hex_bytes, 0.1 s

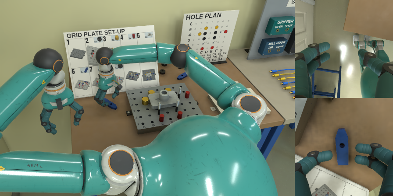R -146 761 861, 1 100 1, -61 1 -79, 38, tips 0 -28 130, 12 27 131, -12 26 130. L -245 599 560, 0 100 0, 92 0 40, 54, tips 0 36 145, 12 -34 146, -12 -35 146. Base. Camera 787, 2 65 76, 100 -3 0

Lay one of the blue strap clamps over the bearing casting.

8067F286580180080EB2F800800800800800800800800800800800800800800800929800800800800800800800800800800800800
